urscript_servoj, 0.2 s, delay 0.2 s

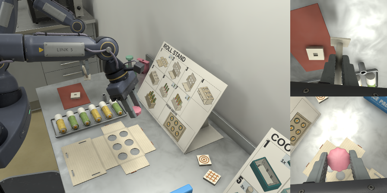R joints 1 32 7 70 -42 64 -132, 624 -299 1094, 34 -22 -91, -54 -84 0, 36. L joints 18 24 19 104 -11 53 -89, 449 190 977, 2 -33 -94, 100 -7 4, 11. Torso joints 530. Base. Camera 537 -944 1610, 15 80 -58, 98 -19 -1
servoj([0.0165, 0.5663, 0.1273, 1.2138, -0.7321, 1.1132, -2.3104]) # right
rq_move(171) # right
servoj([0.3184, 0.4249, 0.3339, 1.8081, -0.1875, 0.9174, -1.5556]) # left
rq_move(230) # left
set_torso([0.530])
set_base([0.000, 0.000, 0.0000])

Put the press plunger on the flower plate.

rq_move(181) # right
servoj([0.5112, 0.4078, 0.4523, 1.9393, 0.1039, 0.8542, -1.7671]) # left
rq_move(254) # left
set_base([0.000, 0.000, -0.0001])
